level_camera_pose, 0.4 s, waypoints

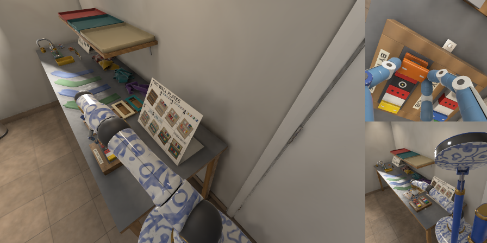R -410 669 559, 3 100 1, 77 -3 64, 32, tips 0 -51 148, 9 6 147, -8 6 147. Base. Head -39 45. Camera 743, 0 70 71, 100 0 0
R397667390503600501577497564032t500500500i500500500m500500500 B500500500 E500500

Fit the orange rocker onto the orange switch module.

R397668390502600502577497564028t500504500i500499500m499498500
